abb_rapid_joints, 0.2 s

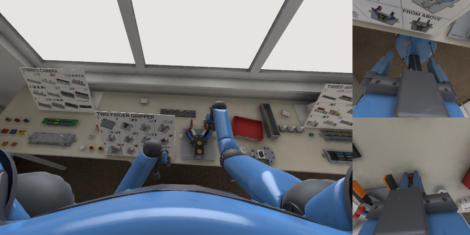R joints 1 21 61 0 -82 2, 557 -222 14, 0 0 -100, -4 -100 0, 14. L joints -30 -19 124 0 -106 28, 283 98 112, 0 0 -100, -4 -100 0, 94. Torso joints 776. Base. Camera 98 2 886, 51 1 -86, 2 -100 0
T_ROB_R: MoveAbsJ [0.8,21.3,61.2,0.0,-82.3,1.6], vmax, fine, tool0;
T_ROB_R: g_MoveTo 14.2;
T_ROB_L: MoveAbsJ [-30.1,-18.8,124.5,0.2,-105.6,27.6], vmax, fine, tool0;
T_ROB_L: g_MoveTo 93.8;
Set_torso [776.0];
Set_base [0.0,0.0,0.0];

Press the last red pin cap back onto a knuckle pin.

T_ROB_R: g_MoveTo 9.0;
